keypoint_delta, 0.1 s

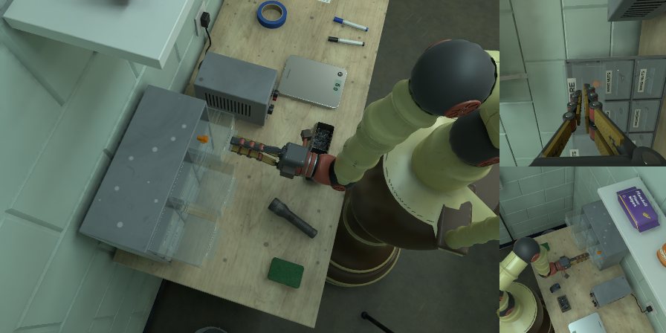R -12 863 379, -95 0 30, 0 100 0, 2. Camera 1114, 2 94 34, 100 -2 0

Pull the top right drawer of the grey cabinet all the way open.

R531500491500505500500496500
